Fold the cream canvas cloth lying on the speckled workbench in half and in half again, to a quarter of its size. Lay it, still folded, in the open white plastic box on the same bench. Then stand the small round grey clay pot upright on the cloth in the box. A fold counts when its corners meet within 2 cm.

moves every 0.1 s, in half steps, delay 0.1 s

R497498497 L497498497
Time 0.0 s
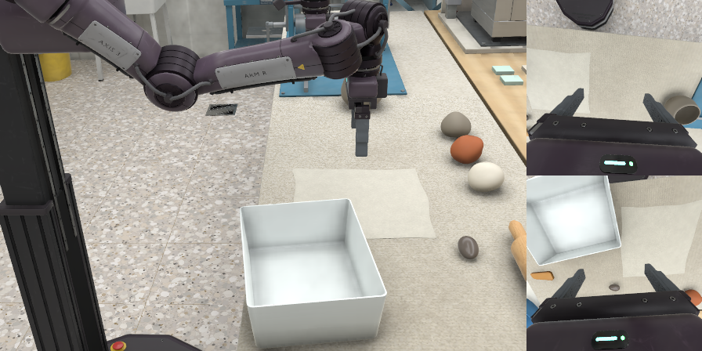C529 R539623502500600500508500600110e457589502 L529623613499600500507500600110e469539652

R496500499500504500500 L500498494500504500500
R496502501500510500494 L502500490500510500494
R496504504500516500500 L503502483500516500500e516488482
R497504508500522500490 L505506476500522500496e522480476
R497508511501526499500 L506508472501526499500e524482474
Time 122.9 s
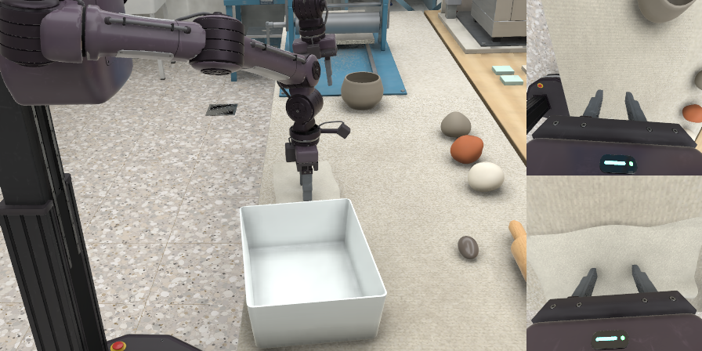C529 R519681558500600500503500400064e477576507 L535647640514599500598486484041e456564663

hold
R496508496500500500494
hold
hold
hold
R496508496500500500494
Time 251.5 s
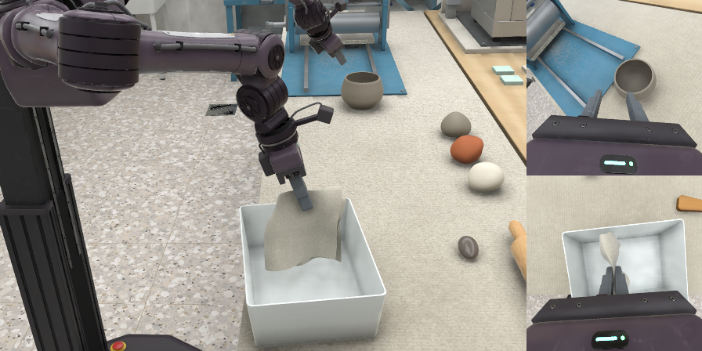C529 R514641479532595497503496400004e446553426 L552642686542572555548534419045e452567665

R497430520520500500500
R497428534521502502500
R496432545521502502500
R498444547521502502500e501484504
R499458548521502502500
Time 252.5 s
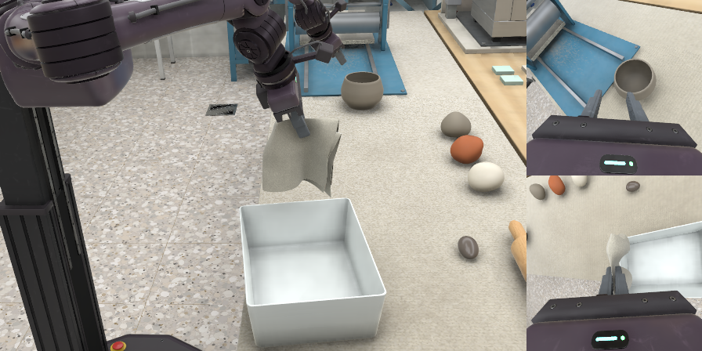C529 R515616501532590529501530405004e443549425 L552642686542572555548534419045e452567665

R502498571514502500500e536498526
R502498574513502499500
R500498572513502499500
R500498569511502500500
R502498565511502500500
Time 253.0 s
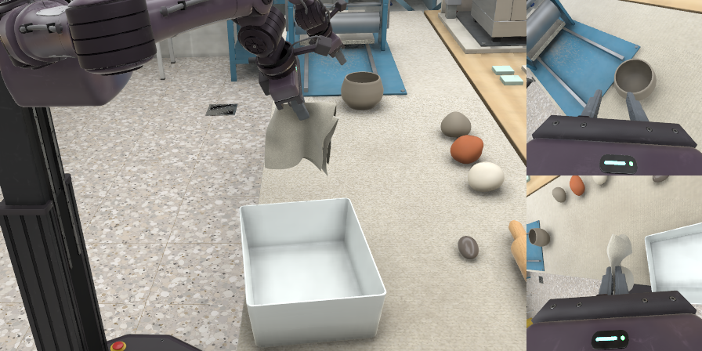C529 R516616521533586539499541409004e452549432 L552642686542572555548534419045e452567665

R503500564511502500500
R505502565510502499500e536504537
R503508567510502499500
R505514565508500500500
R505520565508500500500
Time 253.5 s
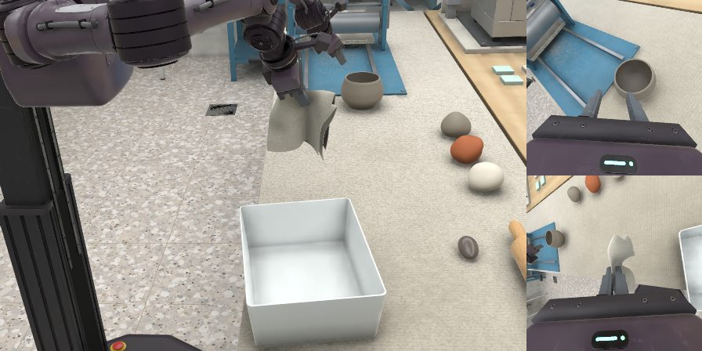C529 R518617540534582546497549413004e462550441 L552642686542572555548534419045e452567665

R506524564508502500500
R508526562508502500500
R508526560508502500500e528520546
R503530555508502500500
R501532552508500500500
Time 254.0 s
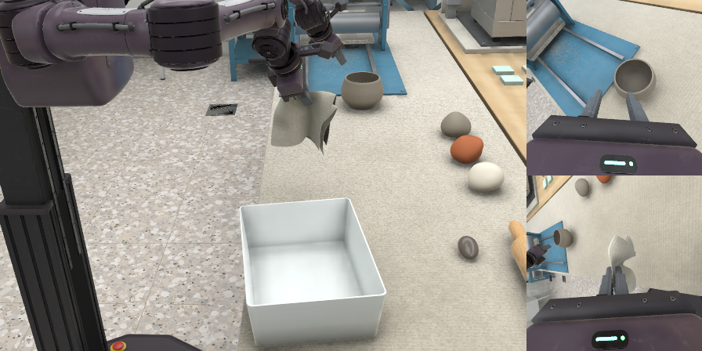C529 R521624558533579551496555417004e471556453 L552642686542572555548534419045e452568666

R501534550507500499500
R499538548507502499500
R498542547507502499500
R498544544507502499500
R498540535507502499500
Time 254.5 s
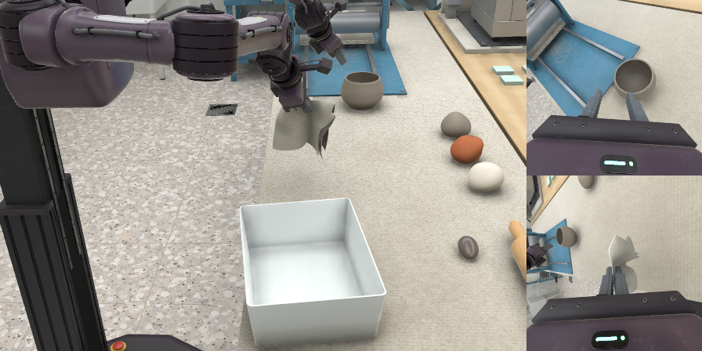C529 R521635573534576555495560420004e476564464 L552642686542572555548534419045e452568666

R500536528507502499500
R501526518
R501518510504500499500
R500508503503500500500
hold
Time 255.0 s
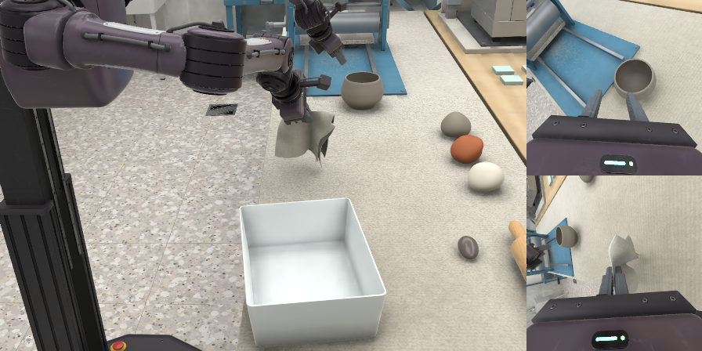C529 R522644580535573558495564423004e477572469 L552642686542572555548534419045e452568666

hold
hold
hold
hold
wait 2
R504494504e503492514
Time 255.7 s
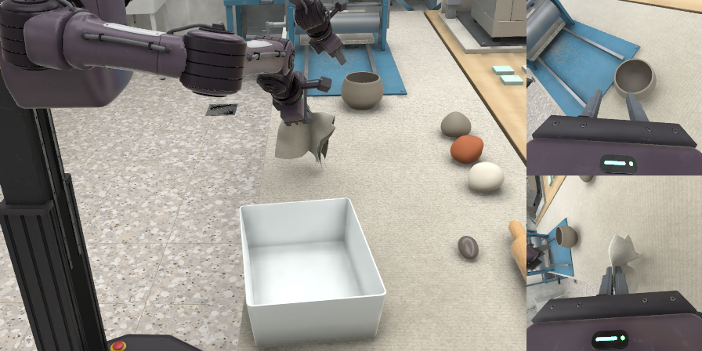C529 R522645580535573559494564423004e477572469 L552642686542572555548534419045e452568666

R511492511
R517490514
R521492519
R527488522499500499500
R528492523
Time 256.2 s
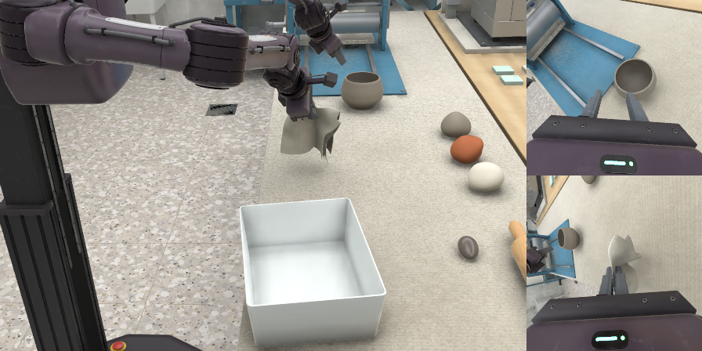C529 R527643584535573559494564423004e478570474 L551642686542572555548534419045e452567665

R531494523497502500500
R532498525
R534500523
R529506522499500499500
R514516509
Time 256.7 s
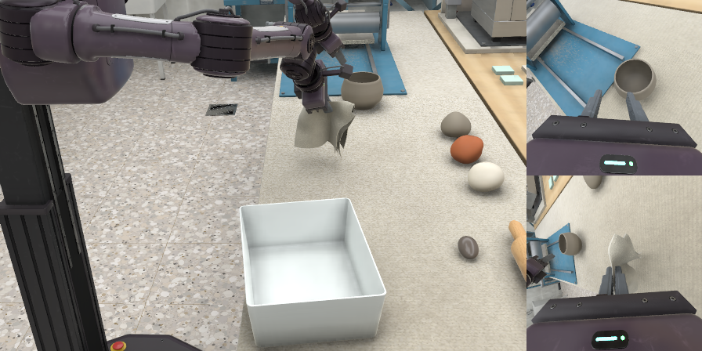C529 R536643591535574557494562422004e480570485 L552642686542572555548534419045e452566665

R496526496500500500500
R482528487
R473524481
R466520480501500501500
R462518475500498503500
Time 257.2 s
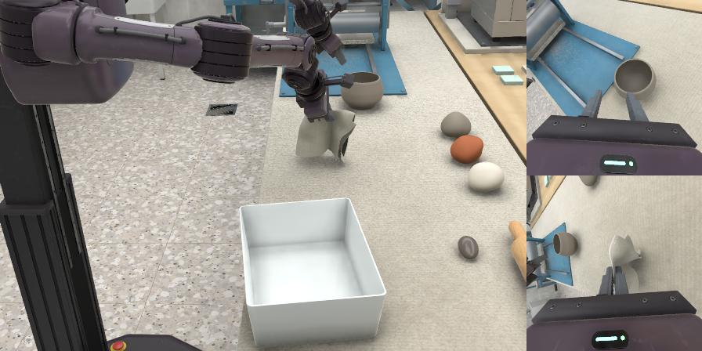C529 R535649591535575556494562421004e479574486 L552642686542572555548534419045e452566665

R465516473
R471516470
R475518468
R479520470503500500500
R481522471
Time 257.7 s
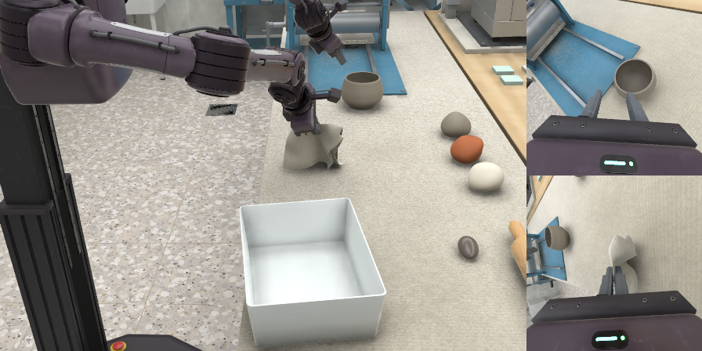C529 R527655584534576556494561421004e478576478 L552642686542572555548534419045e452566665

R481522471503500500500e496508479
R483522471506500500500
R486524469
R488526467503500500500
R491524467503500500500
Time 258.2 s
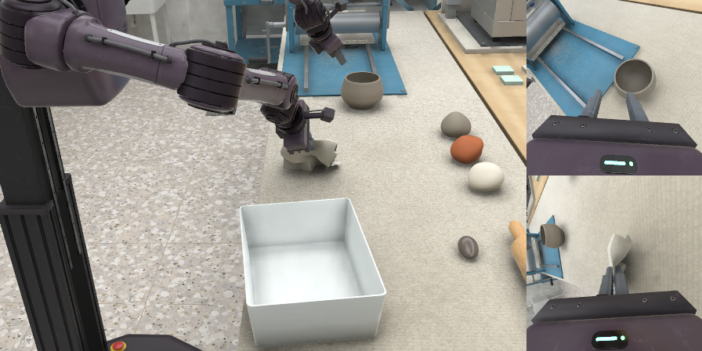C529 R523661576534574559494564423004e476579470 L552642686542572555548534419045e452567666

R493524467504500499500
R496522467504500499500
R495524466503500500500
R493524465503500500500
R493524465504500499500
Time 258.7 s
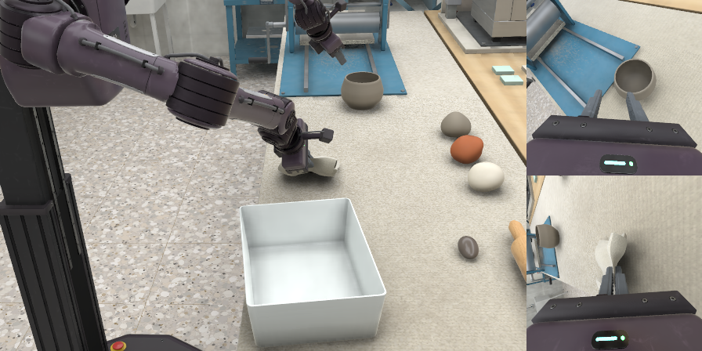C529 R522669567534572560494566425004e473582463 L552642686542572555548534419045e452567666

R495522463504500499500
R495520463506500500500
R496516465
R498514466503500500500
R496512470503500500500e495500489
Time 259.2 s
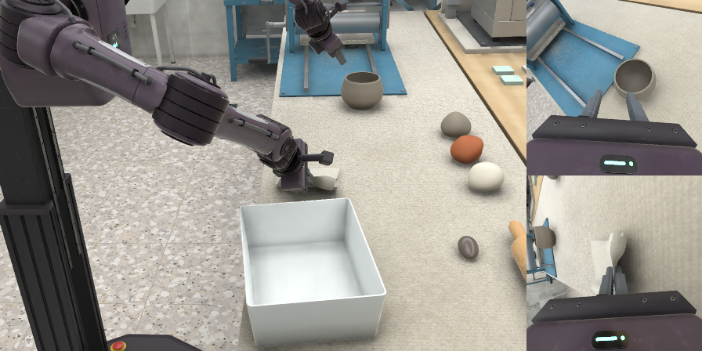C529 R521675558534570563494568427004e469585456 L552642686542572555548534419045e452567666

R498506477
R497504483500500500500
R497504489500500500500
hold
hold
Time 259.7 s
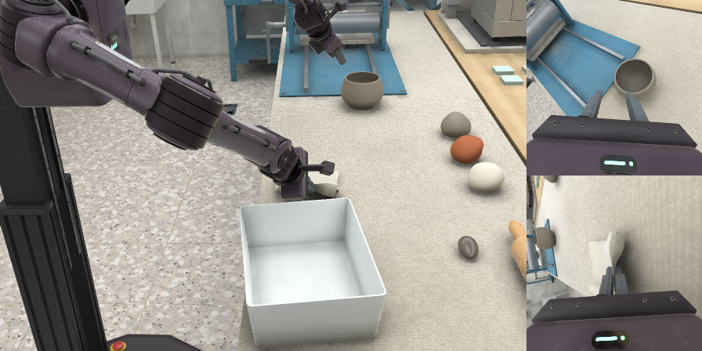C529 R520676553534568565495570429004e467585453 L551642686542572555548534419045e452567666

hold
hold
R499502496497500500514 L493498484497496500500
R500500497497500500516 L491498470493492501500
R499498499 L489500455489486503500
R497496500499500501526 L490502443486482503503
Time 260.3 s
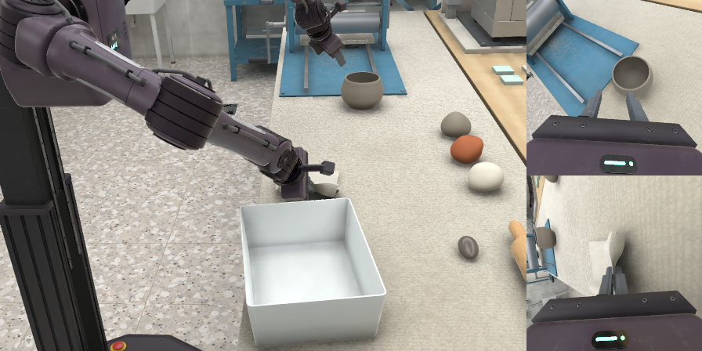C529 R521676553534568565495570429004e467585453 L550642682539574554551531420045e453568665

R499492504 L487502435484480504500
R500488508500500500521 L486500430482478504500
R498490507 L484500429482476504500
R498492507 L483500428482476504497
R500492506 L484500426482478504500e537498467
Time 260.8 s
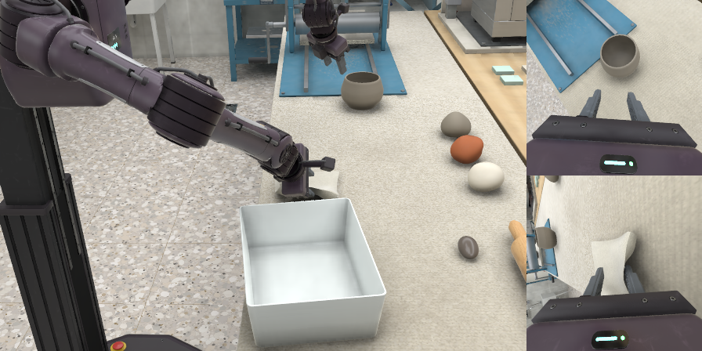C529 R521675555534569564495570428038e468584453 L547643663526584548566521428048e461569659

R500492503 L484500426482478504500e537486467
R497494503 L486500428482478504500e539472465
R496498501500500500505 L487500429482478504500e537466464
L486500428482478504500e535468464
L484504426482478504500e530478465
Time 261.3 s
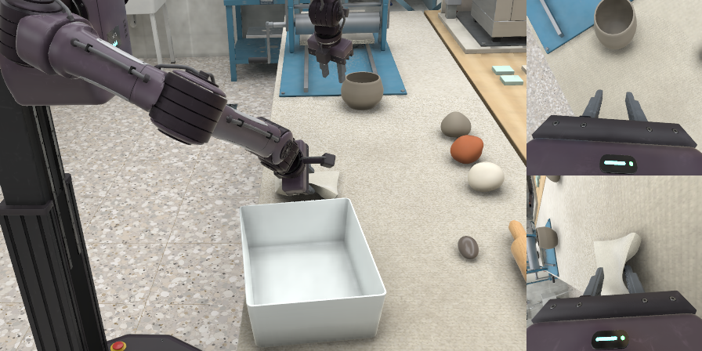C529 R521673556534569564495570428038e468584454 L544644644514592536580512441042e470564651

Re501506501 L483508425482478504500e527486465
R499498499500500500497 L483508422482478504503
L484506421482478504500e523492466
Re503500503 L487506415482476504497e525482462
L484514415479474504500e523486464
